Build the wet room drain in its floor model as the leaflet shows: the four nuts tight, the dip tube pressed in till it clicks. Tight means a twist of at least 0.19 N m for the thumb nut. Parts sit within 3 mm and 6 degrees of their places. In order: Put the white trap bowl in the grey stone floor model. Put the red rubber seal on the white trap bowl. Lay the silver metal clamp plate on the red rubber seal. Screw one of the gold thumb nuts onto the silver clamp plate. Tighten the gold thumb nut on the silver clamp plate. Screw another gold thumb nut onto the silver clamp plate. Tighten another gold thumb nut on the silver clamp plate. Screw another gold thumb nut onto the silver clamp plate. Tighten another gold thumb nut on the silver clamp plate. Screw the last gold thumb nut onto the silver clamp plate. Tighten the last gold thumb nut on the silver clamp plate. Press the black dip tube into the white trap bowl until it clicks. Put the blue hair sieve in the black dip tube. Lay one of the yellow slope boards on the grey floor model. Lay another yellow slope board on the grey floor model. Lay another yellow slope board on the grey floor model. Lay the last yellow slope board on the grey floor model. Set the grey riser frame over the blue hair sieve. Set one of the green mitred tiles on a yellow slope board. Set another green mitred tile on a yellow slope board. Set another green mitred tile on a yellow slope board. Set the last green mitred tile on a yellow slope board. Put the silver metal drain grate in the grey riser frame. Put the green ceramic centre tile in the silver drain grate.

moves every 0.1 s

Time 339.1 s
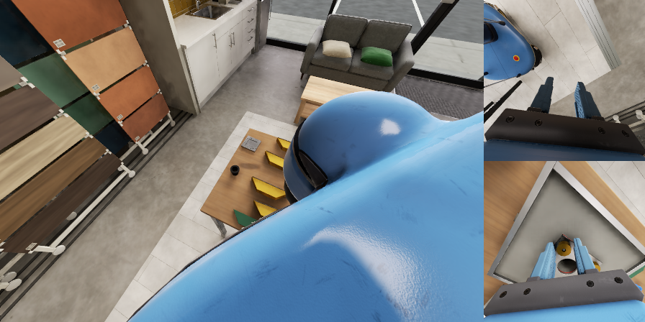C557 R634697367500600501588499548034e574637314 L390710155500600500405500468040e452656206

R500504500500450500500
R500504500500451500500
R500503500500451500500
R500503500500451500500
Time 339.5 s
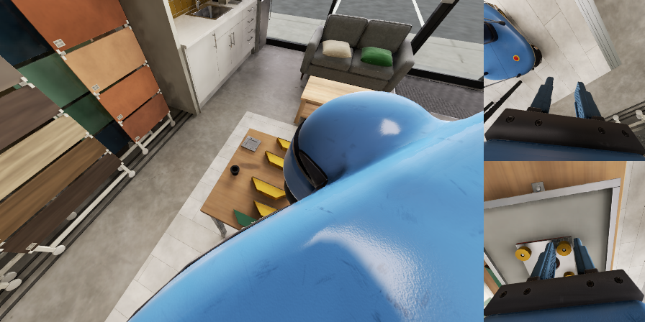C557 R634697367500600501530499595034e574637314 L390710155500600500405500468040e452656206

R500504500499451500500
R500504500499450500500
R499504500500451500500
R499504500500451500500
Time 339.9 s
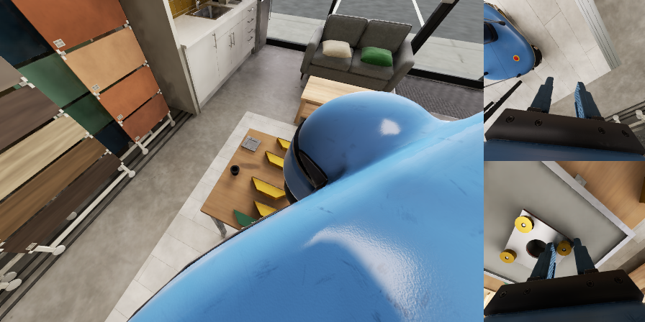C557 R634697367500600500456500590034e574637314 L390710155500600500405500468040e452656206

R500504500500451500500
R500503500500451500500
R500503499500450500500
R500504500500450500500
